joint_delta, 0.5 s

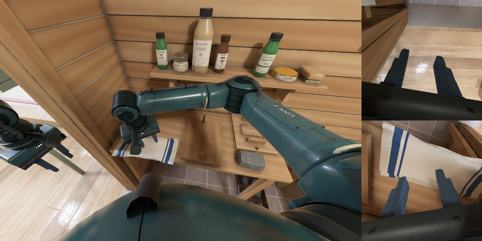R joints 82 5 -89 96 73 -96 80, 403 46 115, 16 -9 -98, -17 98 -12, 42. L joints 104 75 -110 120 -90 82 -78, 373 327 130, 0 0 -100, -84 54 0, 39. Torso joints 307. Base. Head -12 46. Camera 108 -17 516, 68 -15 -72, -21 -98 0

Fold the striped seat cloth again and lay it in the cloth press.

R482466544384524500593500 L500500500500500500501500 B500500500
